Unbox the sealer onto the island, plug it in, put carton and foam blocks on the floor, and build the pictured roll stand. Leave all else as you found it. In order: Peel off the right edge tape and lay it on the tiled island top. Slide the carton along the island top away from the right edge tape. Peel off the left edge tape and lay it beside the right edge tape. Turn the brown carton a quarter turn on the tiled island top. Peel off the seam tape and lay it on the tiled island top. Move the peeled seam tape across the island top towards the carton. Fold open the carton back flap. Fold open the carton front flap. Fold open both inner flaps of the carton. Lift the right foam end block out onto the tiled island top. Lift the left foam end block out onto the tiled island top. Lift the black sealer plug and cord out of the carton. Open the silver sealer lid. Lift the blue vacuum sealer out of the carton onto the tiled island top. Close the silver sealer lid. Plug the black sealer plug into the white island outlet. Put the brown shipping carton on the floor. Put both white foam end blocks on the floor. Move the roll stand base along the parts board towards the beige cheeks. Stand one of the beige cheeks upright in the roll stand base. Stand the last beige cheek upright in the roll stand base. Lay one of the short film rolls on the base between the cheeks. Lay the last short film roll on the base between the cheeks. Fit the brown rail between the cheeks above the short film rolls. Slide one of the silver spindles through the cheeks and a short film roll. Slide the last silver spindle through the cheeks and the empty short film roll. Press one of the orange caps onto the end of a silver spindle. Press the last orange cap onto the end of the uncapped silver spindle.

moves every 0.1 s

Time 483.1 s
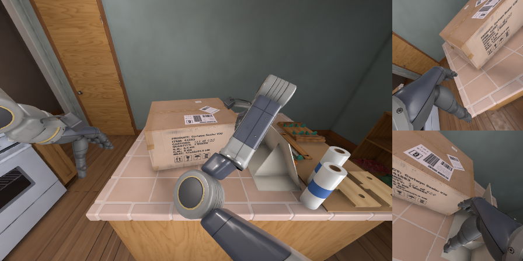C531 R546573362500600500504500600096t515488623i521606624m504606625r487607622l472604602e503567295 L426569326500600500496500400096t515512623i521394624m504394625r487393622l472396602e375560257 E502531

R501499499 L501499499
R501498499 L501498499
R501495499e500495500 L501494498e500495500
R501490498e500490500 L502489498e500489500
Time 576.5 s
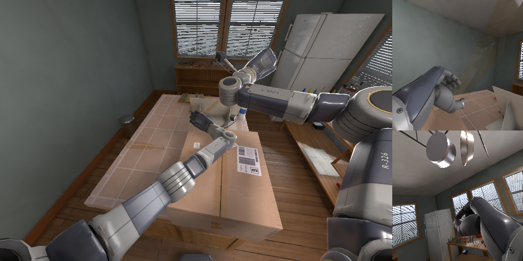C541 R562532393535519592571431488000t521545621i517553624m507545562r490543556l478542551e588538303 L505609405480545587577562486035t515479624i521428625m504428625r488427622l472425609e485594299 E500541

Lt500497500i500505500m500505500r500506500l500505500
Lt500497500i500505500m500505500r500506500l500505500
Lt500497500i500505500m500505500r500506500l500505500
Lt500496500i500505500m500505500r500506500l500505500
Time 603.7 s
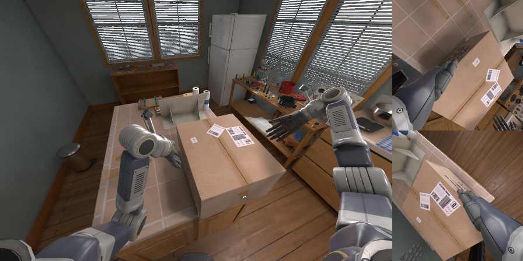C541 R584598367407533484523587544029t556604575i526643596m504654602r482645598l460623585e606582291 L495598338585533542545413478030t555396574i527357597m504346602r483358601l460377585e445626283 E500541

Ri500500501
hold
Lr500501500
Lr499497496
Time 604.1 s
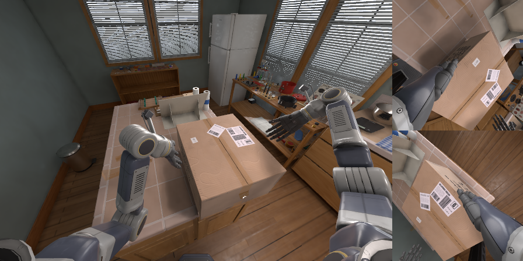C541 R584598367407533484523587544029t556604575i526643597m504654602r482645598l460623585e606582291 L495598338585533542545413478030t555396574i527357597m504346602r483360603l460377585e445626283 E500541

hold
Ri500500499
hold
R498499498 Lr500497496
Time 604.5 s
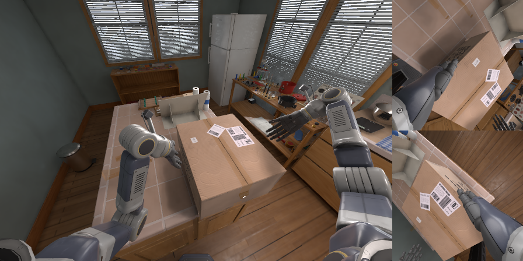C541 R584598367407533484523587544029t556604575i526643597m504654602r482645598l460623585e606582291 L495598338585533542545413478030t555396574i527357597m504346602r482358601l460377585e445626283 E500541

hold
hold
R496511501i500500501 L500512502
R493525503 L501526506
R491537506 L502537509
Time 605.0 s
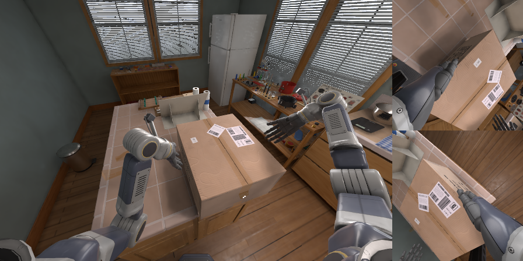C541 R583603368407533484523587544029t556604575i526643597m504654602r482645598l460623585e605585291 L496603340585533541545413478030t555396574i527357597m504346602r483358601l460377585e445629278 E500541

R489543507 L504543511
R486534503 L509535511
R483520498i500500499e496513496 L513521509
R482509495e499511494 L515509506
